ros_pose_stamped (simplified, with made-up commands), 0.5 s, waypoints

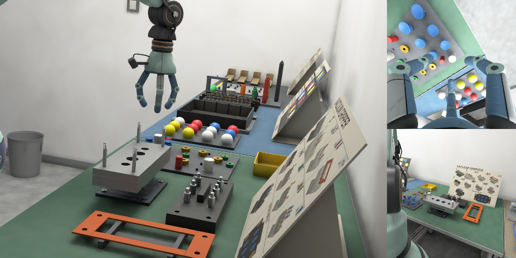R 394 291 134, -1 -1 -100, -18 98 -1, 66, tips 0 -48 147, 33 19 147, -33 19 147. Base. Camera 529 -1017 401, -2 97 -24, 99 4 10
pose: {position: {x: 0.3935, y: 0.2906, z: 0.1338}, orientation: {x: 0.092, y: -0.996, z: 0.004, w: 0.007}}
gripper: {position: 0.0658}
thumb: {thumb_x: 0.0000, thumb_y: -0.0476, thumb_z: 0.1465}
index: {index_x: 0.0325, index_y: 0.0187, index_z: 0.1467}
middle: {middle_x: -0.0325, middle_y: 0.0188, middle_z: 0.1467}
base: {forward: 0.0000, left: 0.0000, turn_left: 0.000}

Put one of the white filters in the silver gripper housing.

pose: {position: {x: 0.4050, y: 0.3031, z: 0.0758}, orientation: {x: 0.101, y: -0.995, z: 0.001, w: 0.004}}
gripper: {position: 0.0355}
thumb: {thumb_x: 0.0000, thumb_y: -0.0296, thumb_z: 0.1446}
index: {index_x: 0.0153, index_y: 0.0088, index_z: 0.1427}
middle: {middle_x: -0.0153, middle_y: 0.0088, middle_z: 0.1427}
base: {forward: -0.0011, left: -0.0007, turn_left: 0.000}
